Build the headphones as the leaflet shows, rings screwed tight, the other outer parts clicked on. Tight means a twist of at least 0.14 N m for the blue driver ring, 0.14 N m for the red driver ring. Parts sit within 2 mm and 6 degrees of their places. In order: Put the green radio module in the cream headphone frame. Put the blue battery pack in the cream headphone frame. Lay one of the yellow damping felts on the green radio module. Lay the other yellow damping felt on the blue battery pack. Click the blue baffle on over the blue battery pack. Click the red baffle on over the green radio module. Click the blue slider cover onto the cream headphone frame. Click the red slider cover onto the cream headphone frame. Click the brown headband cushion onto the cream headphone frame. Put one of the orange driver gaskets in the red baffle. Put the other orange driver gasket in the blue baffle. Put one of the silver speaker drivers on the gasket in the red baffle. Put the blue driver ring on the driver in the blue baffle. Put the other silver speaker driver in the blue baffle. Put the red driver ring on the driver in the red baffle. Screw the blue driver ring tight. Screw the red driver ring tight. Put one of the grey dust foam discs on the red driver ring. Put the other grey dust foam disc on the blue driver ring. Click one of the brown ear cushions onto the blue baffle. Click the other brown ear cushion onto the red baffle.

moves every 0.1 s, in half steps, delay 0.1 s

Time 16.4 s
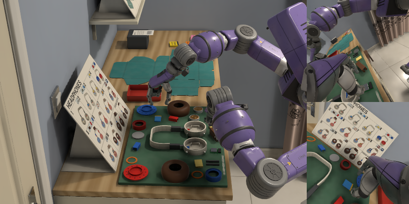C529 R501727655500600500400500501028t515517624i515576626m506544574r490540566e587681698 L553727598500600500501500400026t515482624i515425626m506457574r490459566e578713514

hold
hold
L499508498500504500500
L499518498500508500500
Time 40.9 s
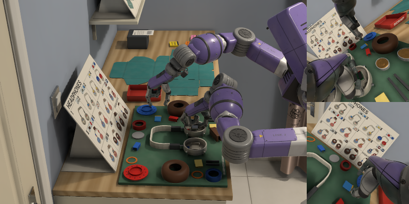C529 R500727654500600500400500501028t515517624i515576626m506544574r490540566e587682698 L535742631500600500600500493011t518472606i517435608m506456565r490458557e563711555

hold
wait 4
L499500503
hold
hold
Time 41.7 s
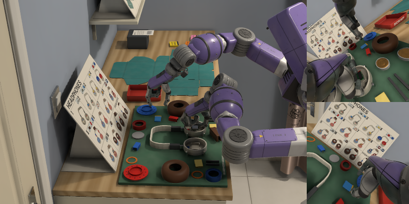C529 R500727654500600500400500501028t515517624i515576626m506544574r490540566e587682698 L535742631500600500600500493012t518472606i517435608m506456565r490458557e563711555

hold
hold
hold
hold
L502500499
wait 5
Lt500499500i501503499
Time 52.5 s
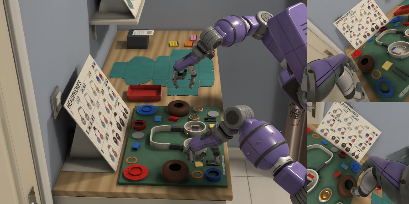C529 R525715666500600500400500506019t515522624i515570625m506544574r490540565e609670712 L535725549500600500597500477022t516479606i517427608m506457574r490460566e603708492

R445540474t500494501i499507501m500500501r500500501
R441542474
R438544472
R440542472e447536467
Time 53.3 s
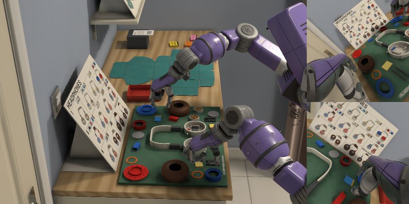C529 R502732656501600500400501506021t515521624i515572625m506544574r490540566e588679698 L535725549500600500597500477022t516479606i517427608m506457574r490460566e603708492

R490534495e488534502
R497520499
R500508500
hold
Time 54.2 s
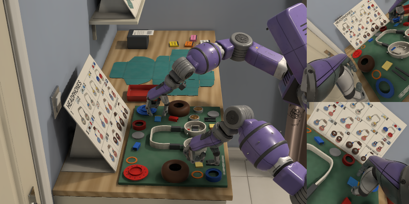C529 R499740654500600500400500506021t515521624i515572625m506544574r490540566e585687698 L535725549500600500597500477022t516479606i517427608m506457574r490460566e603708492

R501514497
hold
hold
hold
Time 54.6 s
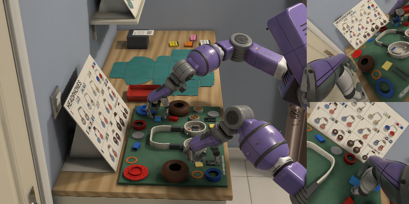C529 R499742654500600500400500506021t515521624i515572625m506544574r490540566e585688698 L535725549500600500597500477022t516479606i517427608m506457574r490460566e603708492

hold
R500502500
hold
R500504500
hold
R500504500
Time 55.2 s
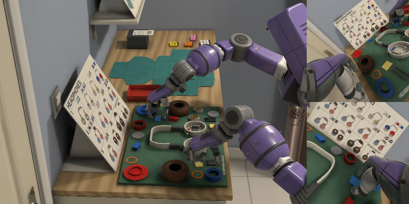C529 R499743654500600500400500506021t515521624i515572625m506544574r490540566e585688698 L535725549500600500597500477022t516479606i517427608m506457574r490460566e603708492

hold
R500504500
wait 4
Rt499501500
Ri499500501
hold
hold
hold
Rt500503500i500495500
Rt500505500i500493500
R501504502i501492499
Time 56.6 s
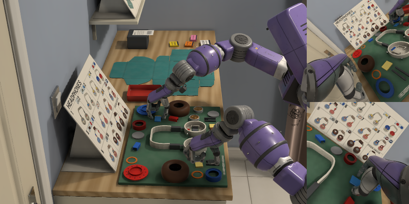C529 R499743654500600500400500506019t514523624i515571626m506543574r490540566e585688698 L535725549500600500597500477022t516479606i517427608m506457574r490460566e603708492

R501504502t500504500i501490499
Rt500504500i501490499
Rt500504500
Rt501503499i501495498
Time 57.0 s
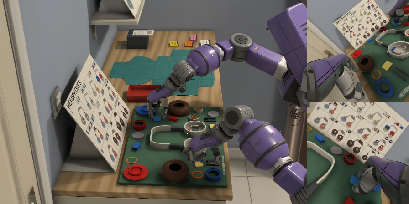C529 R499743654500600500400500506012t515527624i515565626m506543574r490540566e585688698 L535725549500600500597500477022t516479606i517427608m506457574r490460566e603708492

Rt501505498i501493497m500500497r500500497
hold
R502502499t500507499i501492499m500500497r500500497
Ri501492499m500500497r500500497
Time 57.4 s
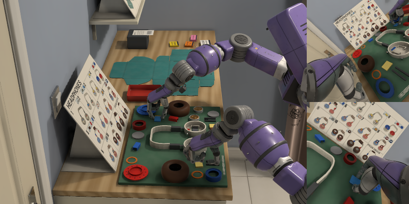C529 R499743654500600500400500506011t515528624i515564625m506544571r490540563e585688698 L535725549500600500597500477022t516479606i517427608m506457574r490460566e603708492

Rm500500497
R500504500
Ri501491498m500500497r500501498
hold
hold
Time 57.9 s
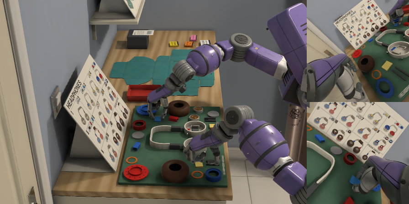C529 R499743654500600500400500506010t515528625i515564626m506544567r490541560e585688698 L535725549500600500597500477022t516479606i517427608m506457574r490460566e603708492

R500498500
R500494500
R500490500
R502488499
Rt501505499
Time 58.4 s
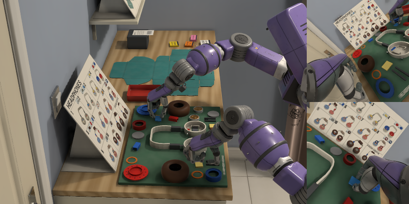C529 R499741654500600500400500506006t515531624i516560625m506544566r490541559e585688698 L535725549500600500597500477022t516479606i517427608m506457574r490460566e603708492

hold
hold
Rt501506499i501495499
hold
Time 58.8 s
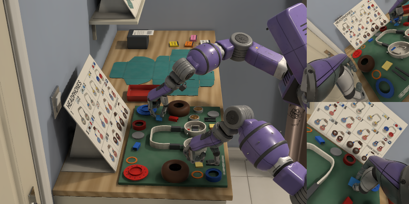C529 R500741654500600500400500506005t515531624i516559625m506544566r490541559e585687698 L535725549500600500597500477022t516479606i517427608m506457574r490460566e603708492

hold
hold
R492500496500498500500e492528503
R486500496e485548501
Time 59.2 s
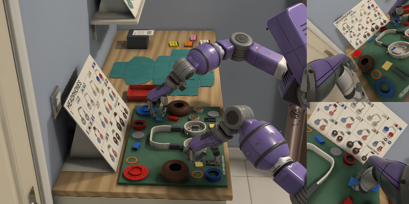C529 R499740654500600500400500506005t514531625i516559625m506544566r490541559e585687698 L535725549500600500597500477022t516479606i517427608m506457574r490460566e603708492

R487502498500500500500e485554499
R491502499e489548499
hold
hold
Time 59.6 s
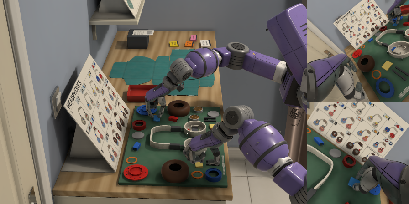C529 R497741653500600500400500505005t514531625i516559625m506544566r490541559e582697698 L535725549500600500597500477022t516479606i517427608m506457574r490460566e603709492

hold
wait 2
Rt502506498
R501502502
hold
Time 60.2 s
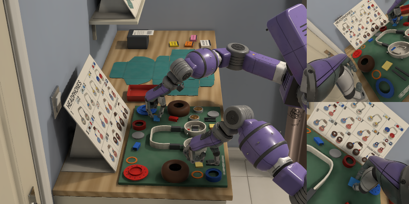C529 R497741653500600500400500505005t515531624i516559625m506544566r490541559e582698698 L535725549500600500597500477022t516479606i517427608m506457574r490460566e603709492

hold
R502502499
hold
R500502500
hold
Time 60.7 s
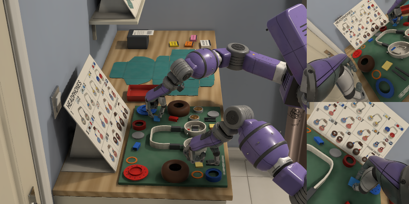C529 R497741653500600500400500505005t515531624i516559625m506544566r490541559e582698698 L535725549500600500597500477022t516479606i517427608m506457574r490460566e603709492

hold
hold
Rt501503499i500498499
Rt500499500i500499500
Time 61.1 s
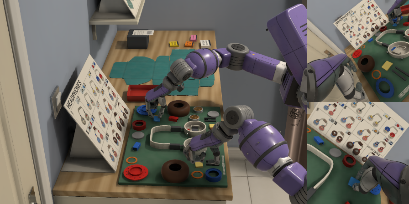C529 R497741654500600500400500505005t515531624i516559625m506544566r490541559e582698698 L535725549500600500597500477022t516479606i517427608m506457574r490460566e603709492

Ri500501500
Rt500498500i500502500
Rt500498500i500504500
Rt500492500i499510500m500499503r500499503
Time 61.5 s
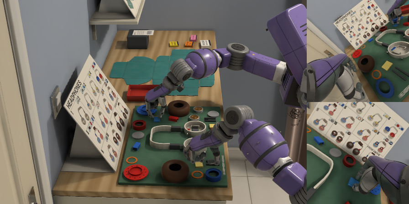C529 R497741653500600500400500505007t515529624i516560625m506544566r490541559e582698698 L535725549500600500597500477022t516479606i517427608m506457574r490460566e603709492

Rt500491500i499512500m500498504r500499505
Rt500493500m500498504r500499505
Rm500500502r500500504
Rm500502504
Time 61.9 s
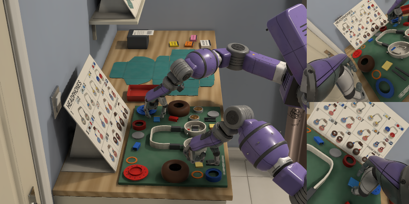C529 R497741653500600500400500505021t515521624i515572625m506542570r490540564e582698698 L535725549500600500597500477022t516479606i517427608m506457574r490460566e603709492

R500496500
R500488500e498506501
R500480500
R501482502e502488499
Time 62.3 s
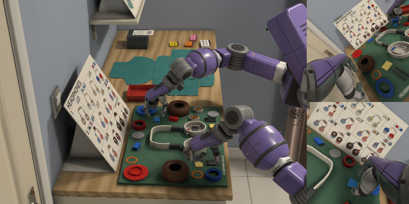C529 R497739653500600500400500505023t515520624i515573625m506544574r490540566e582699698 L535725549500600500597500477022t516479606i517427608m506457574r490460566e603709492

R501490502500502500500
hold
hold
hold
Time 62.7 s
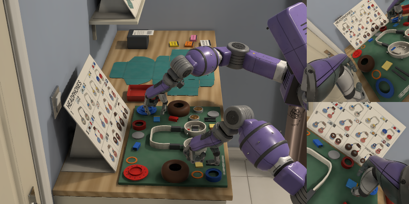C529 R497738654500600500400500506023t515520624i515573625m506544574r490540566e582697698 L535725549500600500597500477022t516479606i517427608m506457574r490460566e603708492

hold
Rt501499500i500502500
Rt500493502i499510502
Rt500481502i499521501
Rt500473500i500527499
Rt501475497i501522497
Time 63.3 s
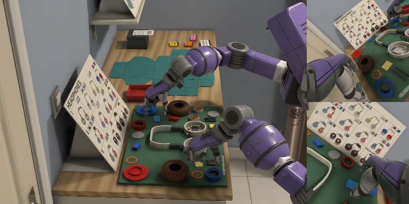C529 R497738654500600500400500506043t515508626i514588627m506544574r490540566e582697698 L535725549500600500597500477022t516479606i517427608m506457574r490460566e603708492

hold
Rt500493498
hold
hold
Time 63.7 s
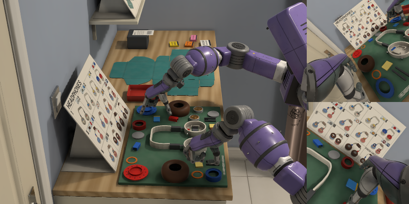C529 R497738654500600500400500506070t515488623i515604624m506544574r490540566e582697698 L535725549500600500597500477022t516479606i517427608m506457574r490460566e603708492

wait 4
R503498501t500503501i500499500
R509490503t500511501i500494501
R516478505t500515501i500489501
R526468508t500513498i500491499
R531462511t500510494i500495499
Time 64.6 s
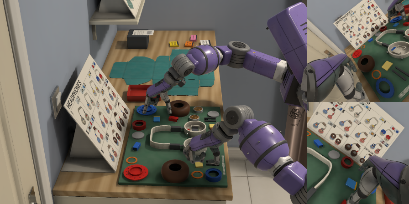C529 R499736654500600500400500506057t515498624i515596627m506544574r490540566e583696699 L535725549500600500597500477022t516479606i517427608m506457574r490460566e603708492

R539460515t500511486i500494491
R547460520t500511485i500489484
R558464527t500505491i501489483
R564472533t500504494i500497492
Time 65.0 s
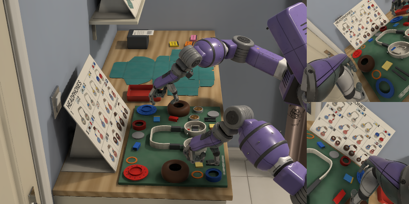C529 R507728657499600500400499506035t516513612i515583618m506544574r490540566e588692705 L535725549500600500597500477022t516479606i517427608m506457574r490460566e603708492

R570482538t500500499
R570490540499500498500t500503499i499499501m500500499r500500499e553508550
R573492543t500501499i500498498m500500501r500500501
R577492546t500501500i500498500m500499500r500499500
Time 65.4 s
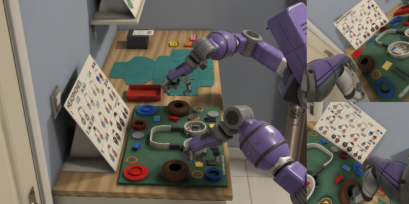C529 R521723664499600500400499506031t516516608i515579610m506544574r490540566e599691715 L535725549500600500597500477022t516479606i517427608m506457574r490460566e603708492

R577490546t500502500i500498500m500500497r500500498
R576494544t500500499i500500499m499500500r500500501
R576496544t500502499i500499499m500501500r500501500
R573496543t500499499i500501498m500500502r500500502
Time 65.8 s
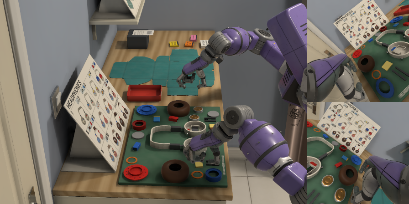C529 R537722674499600500400499506027t516518607i516577609m506544572r490540565e613693725 L535725549500600500597500477022t516479606i517427608m506457574r490460566e603709492

R572494544t500499500
R571492542
R566492539
R559492537
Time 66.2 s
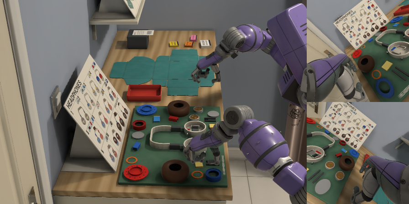C529 R552720682499600500400499506028t516517607i516578607m506544574r490540566e628697731 L535725549500600500597500477022t516479606i517427608m506457574r490460566e603709492

R551492533
R546494529
R540494525
R532496519
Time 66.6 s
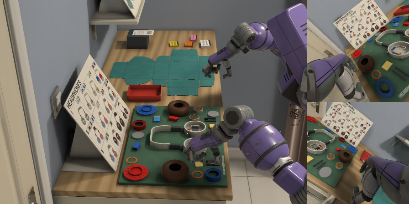C529 R563719689499600500400499506029t516517607i516578607m506544574r490540566e640702734 L535725549500600500597500477022t516479606i517427608m506457574r490460566e603709492

R519498513
hold
hold
hold
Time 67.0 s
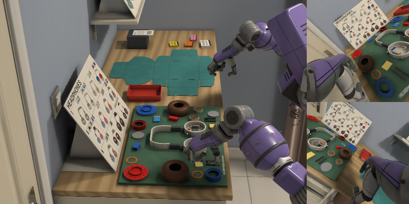C529 R568718692500600500400500506029t516517607i516578607m506544574r490540566e644704734 L535725549500600500597500477022t516479606i517427608m506457574r490460566e603709492

hold
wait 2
R501500502
R501500504500502500500
R502498506
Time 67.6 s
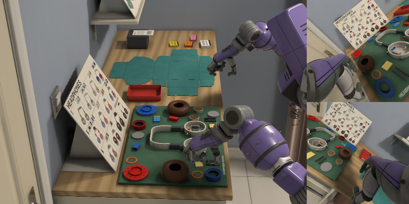C529 R568718692500600500400500506029t516517607i516578607m506544574r490540566e644704734 L535725549500600500597500477022t516479606i517427608m506457574r490460566e603709492

R502498506500502500500
R503500508500504500500
R503500508
R503500508500504500500
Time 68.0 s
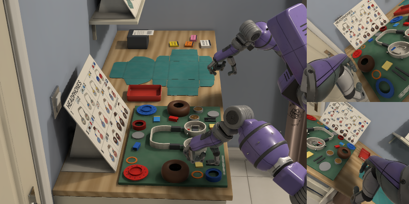C529 R568718694500600500400500509029t516517607i516578607m506544574r490540566e644704734 L535725549500600500597500477022t516479606i517427608m506457574r490460566e603709492

R501500510
R501500510498504501500
R503500509498504501500
R503502509498504501500
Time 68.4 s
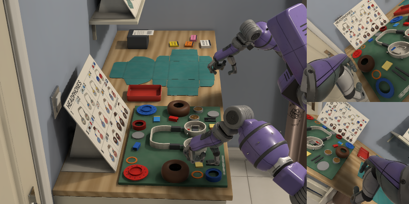C529 R569718696500600499401500511029t516517607i516578607m506544574r490540566e645705735 L535725549500600500597500477022t516479606i517427608m506457574r490460566e603709492

R503502508498504501500
R501502508497504499500
R500502506497504499500
R500504506496502501500
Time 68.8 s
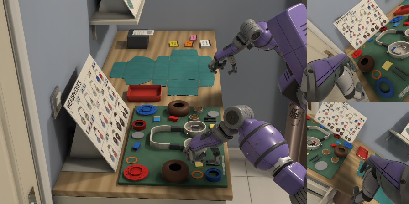C529 R569718697500600498401500514029t516517607i516578607m506544574r490540566e647706735 L535725549500600500597500477022t516479606i517427608m506457574r490460566e603709492

R499504504496502501500
R499504504e504504501
R498504501497502499500e502502499
R497504499496500499500e502502499
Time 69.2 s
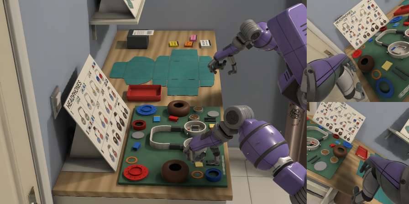C529 R569719698499600496401500515029t516517607i516578607m506544574r490540566e648707735 L535725549500600500597500477022t516479606i517427608m506457574r490460566e603709492

R497502497e500502500
R495502497496500501500e500500500
R494502494e498498501
R493502492498498501500e496496499
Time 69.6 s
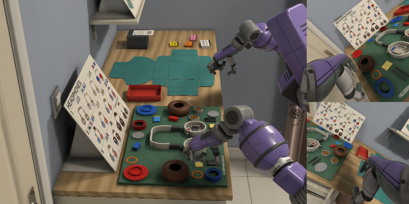C529 R568720697499600492401500515029t516517607i516578607m506544574r490540566e648707735 L535725549500600500597500477022t516479606i517427608m506457574r490460566e603709492

R493502492497496499500e466534501
R492500490e465536501
R489498485498494501500
R482500472e447530499
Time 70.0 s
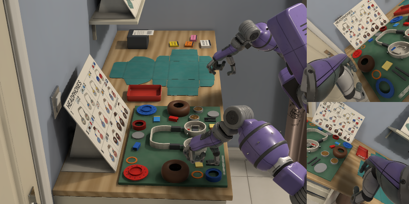C529 R568720698499600492401500516029t516517607i516578607m506544574r490540566e648707735 L535725549500600500597500477022t516479606i517427608m506457574r490460566e603708492

R477502463502488499500e439524499
R473498456504486499500e436514498
R472492454506484500500e435502496
R472486454e438490498
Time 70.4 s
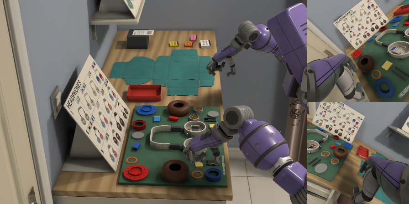C529 R567720697499599490401501515029t516517607i516578607m506544574r490540566e646711735 L535725549500600500597500477022t516479606i517427608m506457574r490460566e603708492

R473492458508486499500e444490496
R478488465510488499500e454482496 Le499498498
R484486476
R490490484506494500500e480482498 Le499500498
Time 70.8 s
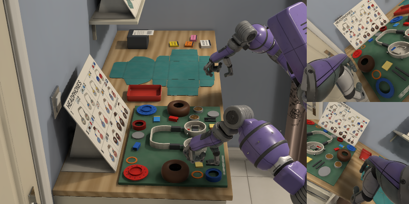C529 R564719691500600494400501509029t516517607i516578607m506544574r490540566e638710734 L535725549500600500597500477022t516479606i517427608m506457574r490460566e604708491

R496492493504498501500
R497494497504498501500e497488499 Le499500498
R496496495
R496496495503500501500e497490499 Le499500498
